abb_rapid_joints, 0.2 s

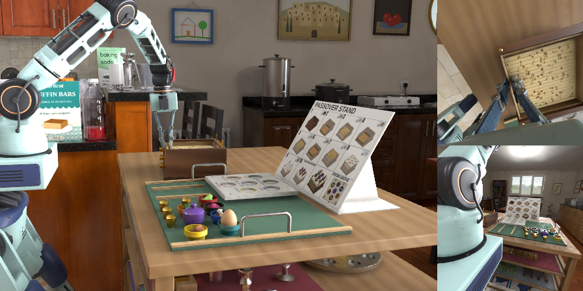R joints -5 43 49 95 -40 58 -19, 456 322 104, 6 -1 -100, 100 -7 6, 11. Torso joints 377. Base. Camera 277 -1269 376, 22 96 -17, 97 -23 1
MoveAbsJ [-4.8,43.2,48.5,94.8,-40.3,58.3,-18.9], vmax, fine, tool0;
g_MoveTo 11.0;
Set_torso [377.1];
Set_base [0.0,0.0,0.0];

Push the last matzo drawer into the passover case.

MoveAbsJ [-5.0,43.0,48.4,95.0,-40.5,58.1,-18.6], vmax, fine, tool0;
g_MoveTo 18.5;
Set_base [-0.1,0.2,0.0];
